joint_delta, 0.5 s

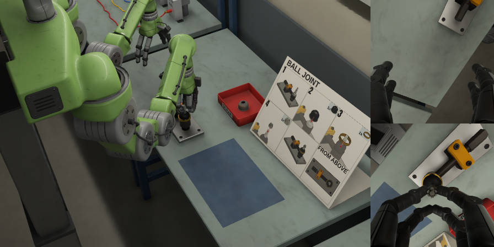R joints -47 30 16 66 123 144 122, 438 193 116, 0 0 -100, 66 75 0, 11, tips 19 -13 146, 18 14 146, -18 5 145, -18 -5 145. L joints 38 -4 77 40 60 -148 47, 442 480 181, 0 0 -100, -91 -42 0, 126, tips 18 74 146, 18 -74 146, -18 -74 147, -18 74 147. Torso joints 803. Base. Camera -70 -1061 1260, 27 69 -67, 90 -43 -8

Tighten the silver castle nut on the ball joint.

R500498491518488515609489t500516493i497477489m500478488r500520488 L500501499500500500500500t500500500i500500500m500501500r500500500 B500500500
